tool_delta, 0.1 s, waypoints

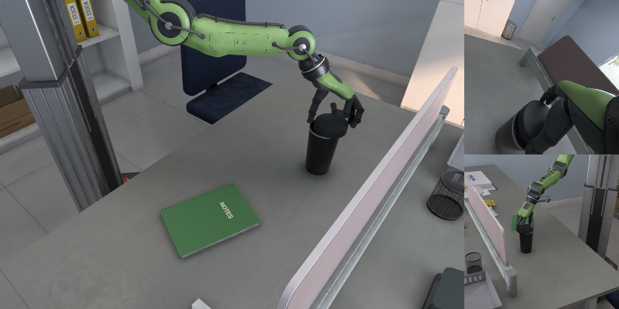R 252 503 716, -2 99 -14, 99 0 -12, 89, tips 15 -5 124, 24 97 126, 6 101 125, -10 40 66. Camera 674, 0 65 76, 100 1 0

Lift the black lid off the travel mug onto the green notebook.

R501500506500500500491t500505500i500496500m500495500r500500500
